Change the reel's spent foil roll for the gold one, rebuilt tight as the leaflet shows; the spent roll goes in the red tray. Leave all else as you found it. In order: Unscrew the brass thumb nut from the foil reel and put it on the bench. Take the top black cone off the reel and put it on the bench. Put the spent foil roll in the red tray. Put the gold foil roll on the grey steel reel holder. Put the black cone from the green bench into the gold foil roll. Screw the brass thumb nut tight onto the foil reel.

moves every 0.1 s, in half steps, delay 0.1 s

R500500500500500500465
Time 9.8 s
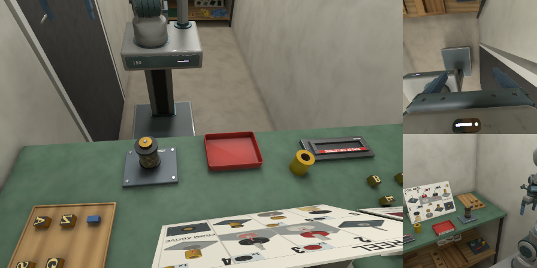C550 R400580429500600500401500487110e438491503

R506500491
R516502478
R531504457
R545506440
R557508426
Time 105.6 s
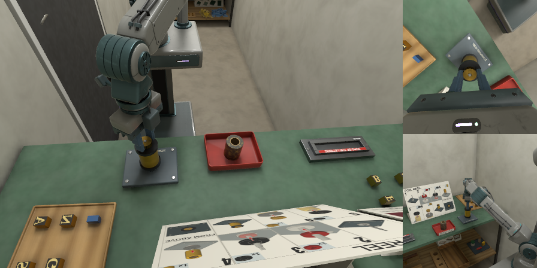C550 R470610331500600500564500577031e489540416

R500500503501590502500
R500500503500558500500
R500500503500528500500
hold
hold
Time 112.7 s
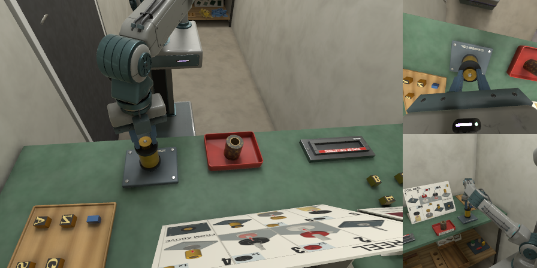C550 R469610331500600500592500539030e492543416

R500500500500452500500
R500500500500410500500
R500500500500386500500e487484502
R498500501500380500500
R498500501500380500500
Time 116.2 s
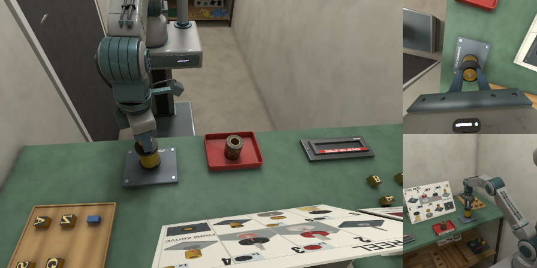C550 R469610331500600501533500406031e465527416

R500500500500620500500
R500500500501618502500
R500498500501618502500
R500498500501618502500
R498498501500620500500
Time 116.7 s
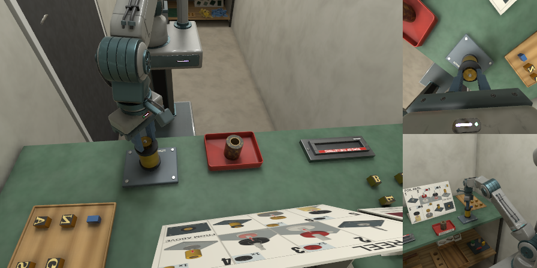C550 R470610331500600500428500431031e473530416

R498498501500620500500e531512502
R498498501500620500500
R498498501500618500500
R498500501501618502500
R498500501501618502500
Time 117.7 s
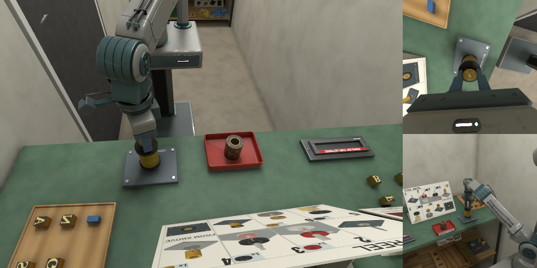C550 R470610331500600500466500594031e485536417

R500498500500620500500e523522498
R500498500501620502500
R498500501500620500500
R498500501500614500500
R498500501500588500500
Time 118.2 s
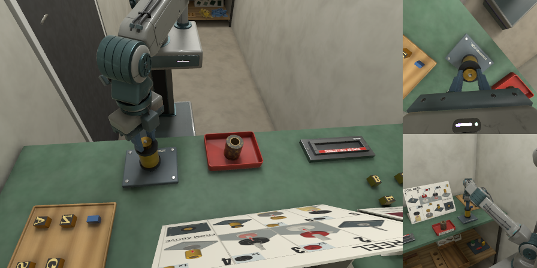C550 R470610331500600500564500577031e490541416

R498500501501558502500
R498500501500528500500e509510498
R498500501500510500500
hold
hold
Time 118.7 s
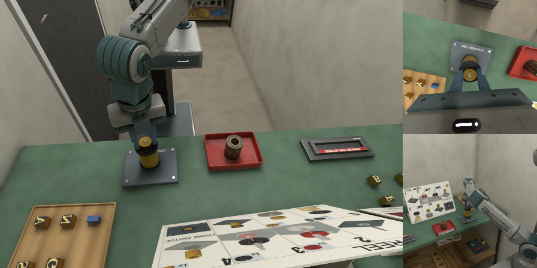C550 R469610331500600500592500539031e492543416

hold
R500500500501500502514
R500500500501490502509
R500500500500452500500
R500500500500412500500
R500498500500390500500
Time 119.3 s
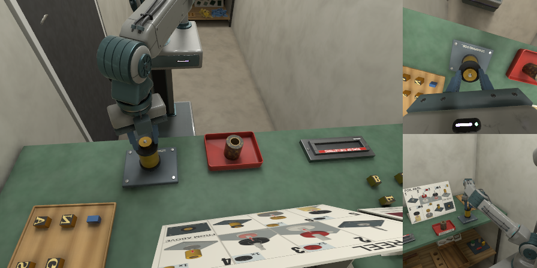C550 R469610331500600500586500551040e491543416

R500498500500386500500
R500498500500386500500e484482502
R500500500500384500500
R500500500500384500500
R498500501500384500500e480482500
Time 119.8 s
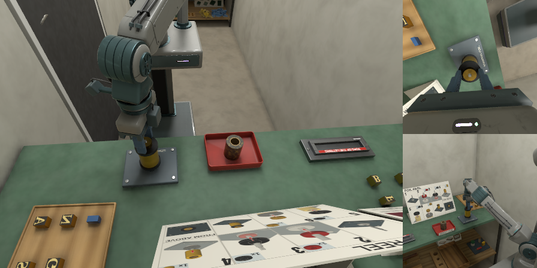C550 R470610331499600500495500600040e486537417

R500500500502384499500
R500500500502384499500
R499498498500386500500e480486500
R498498501500386500500
R501500502500384500500
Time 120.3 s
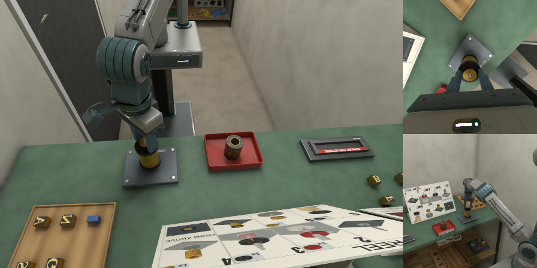C550 R469610331500600500418500557040e481534416

R500500500500384500500
R500498500500384500500
R500498500500384500500e479492498
R500500500500384500500
R500500500500386500500
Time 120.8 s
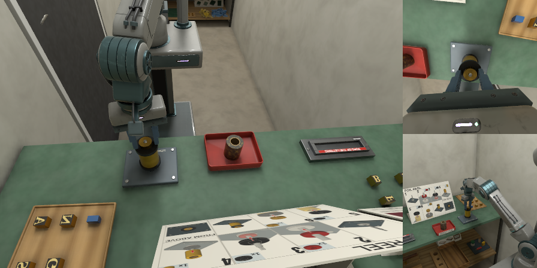C550 R470610331500600500408500460040e475530416

R500500500500386500500
R500500500500384500500
R500500500500384500500
R500498500500384500500e479494498
R500500500500386500500
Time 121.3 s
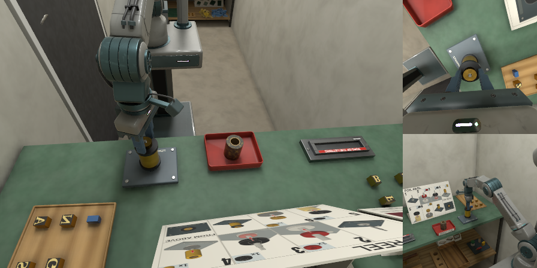C550 R470610331500600500496500400040e467528416

R500500500500386500500
R498500501500384500500
R498498501500388500500
R500500500500414500500
R500500500500444500500
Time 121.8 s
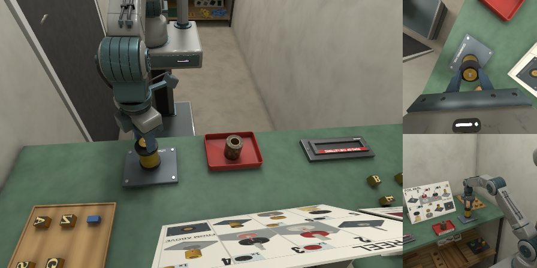C550 R469610331500600500576500435040e462527415

R500500500500474500500
hold
R500500500
R500500500500500500484
hold
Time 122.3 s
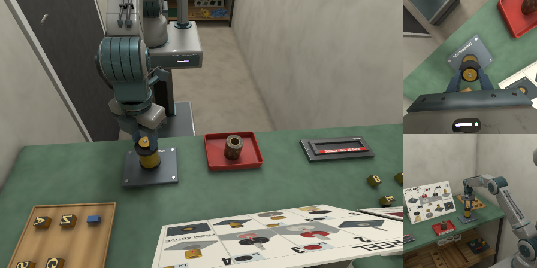C550 R469610331500600500590500456040e460527415

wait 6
R498500501
hold
hold
R498502501500542500500e516502501
R498502501500584500500
R498502501500608500500
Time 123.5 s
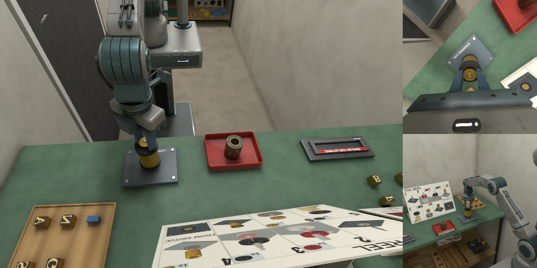C550 R469610331500600500575500434030e462527415

R498502501500610500500
R498502501500610500500
R498502501500608500500e530506503
R498502501500608500500
R498502501500608500500
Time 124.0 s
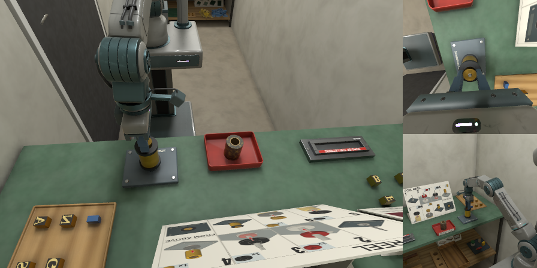C550 R469610331500600500490500401030e469528416

R498502501500608500500
R498502501501608502500
R498500501501608502500
R498500501501608502500e530512500
R498500501500608500500
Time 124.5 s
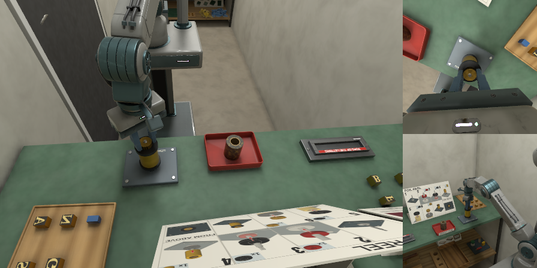C550 R470610331500600500418500442030e473529416

R498500501500608500500
R498500501500608500500
R498502501500608500500
R498502501500610500500e527516500
R500502503500606500500
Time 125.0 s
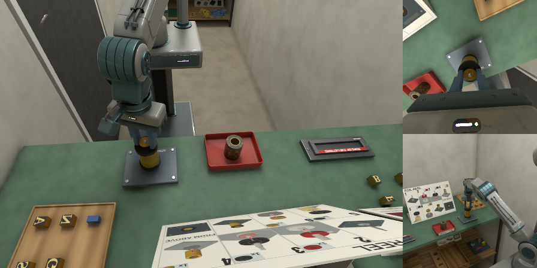C550 R470610331500600500406500533030e479532417

R500502503500594500500
R498502501500580500500
R498502501500574500500
R498502501500572500500
R498502501500570500500
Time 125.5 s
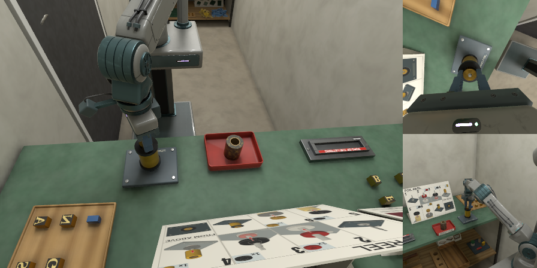C550 R470610331500600500461500592030e485536417

R498502501500570500500e516516498
R498502501500572500500
R498502501500572500500
R500500500500488500504
R500500500500460500500
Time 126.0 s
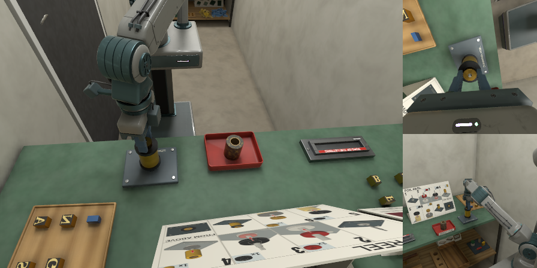C550 R470610331500600500503500600031e487538417

hold
hold
hold
R500500500500514500500
R500500500500528500500
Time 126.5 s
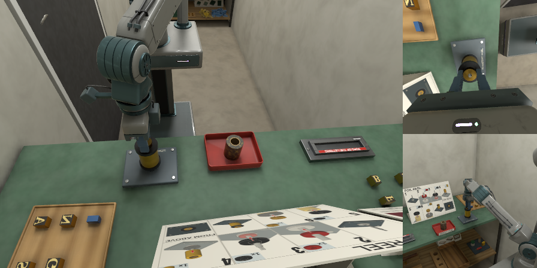C550 R470610331500600500491500600030e486537417

R500500500500536500500
R500500500500534500500
R500500500500524500500
hold
hold
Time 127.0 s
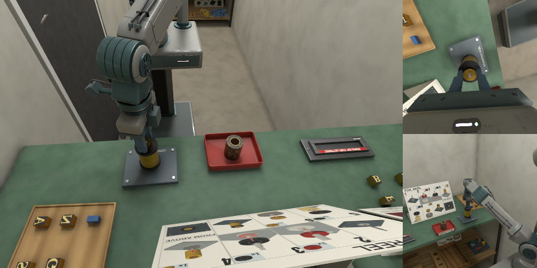C550 R470610331500600500515500599031e487538416

hold
R500500500500502500517
hold
hold
hold
R500492500500496500500
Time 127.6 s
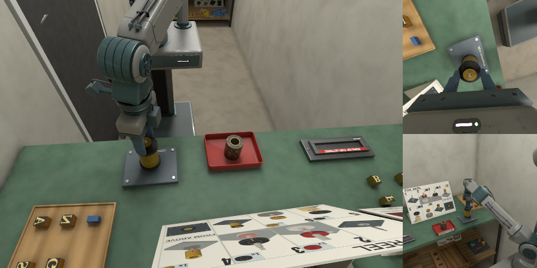C550 R470611331500600500516500599048e487538416

R498480501500492500500
R498460501500486500500e496488505
R498442501500478500500e493484508
R499430506500472500500
R496428515500468500500
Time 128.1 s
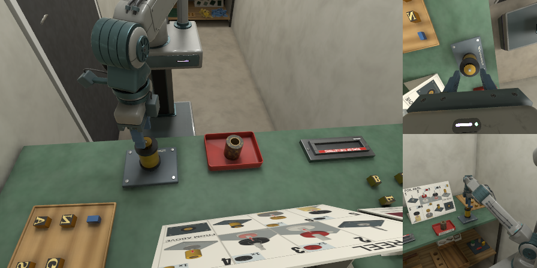C550 R469600331500600500501500600048e485534418

R495434526500466500500
R496442535500466500500
R496450545500468500500
R495460551500470500500
R496470548500476500500
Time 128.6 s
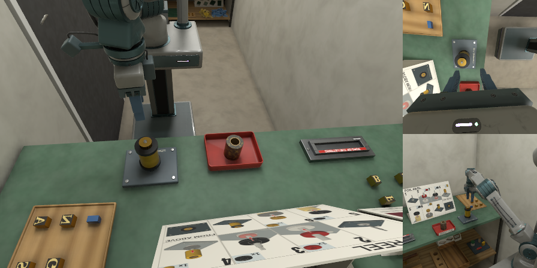C550 R468586341500600499472501596048e484522428

R497482537501482502500
R498490521503490500500
hold
R498500501
R498500501500500500500
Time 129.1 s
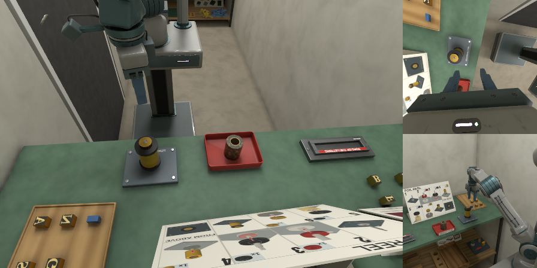C550 R468583346500600500464500593048e484518432

hold
R500500500
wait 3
R502500499
hold
hold
